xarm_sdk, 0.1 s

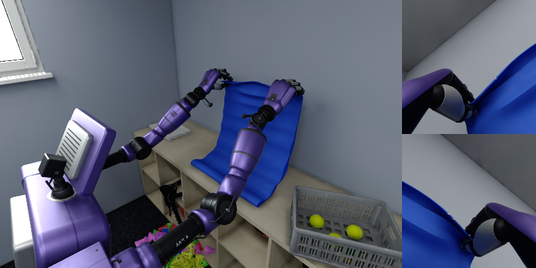R 1294 -202 1384, 98 1 -21, 21 0 98, 5, tips 27 61 219, 38 93 220, 7 91 220, -22 88 213, -48 92 191. L 1293 288 1382, 98 -1 -22, -22 1 -98, 4, tips 26 -62 219, 38 -91 221, 7 -93 221, -22 -88 213, -48 -91 192. Camera 105 -878 1757, 55 71 -43, 77 -63 -4
right.set_servo_cartesian([1293.8, -201.9, 1383.7, 102.0, -0.2, 90.3])
right.set_gripper_position(23)
right.move_thumb(27.1, 61.2, 219.3)
right.move_index(37.9, 92.7, 220.5)
right.move_middle(7.2, 91.3, 219.9)
right.move_ring(-21.9, 88.2, 213.0)
right.move_little(-48.5, 92.0, 191.2)
left.set_servo_cartesian([1293.4, 288.3, 1381.9, -102.6, 0.2, -90.4])
left.set_gripper_position(22)
left.move_thumb(26.3, -61.7, 219.3)
left.move_index(37.7, -91.3, 220.5)
left.move_middle(6.9, -93.3, 220.9)
left.move_ring(-21.6, -88.1, 213.0)
left.move_little(-48.4, -91.5, 191.5)

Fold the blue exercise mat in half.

right.set_servo_cartesian([1308.8, -200.8, 1348.3, 101.3, -0.5, 89.5])
right.set_gripper_position(0)
right.move_thumb(29.3, 97.0, 206.7)
right.move_index(35.7, 74.8, 213.6)
right.move_middle(7.8, 82.4, 215.9)
left.set_servo_cartesian([1306.5, 288.2, 1348.5, -102.0, 0.0, -89.6])
left.set_gripper_position(0)
left.move_thumb(29.1, -97.3, 206.9)
left.move_index(35.5, -73.2, 213.6)
left.move_middle(7.7, -82.3, 215.5)
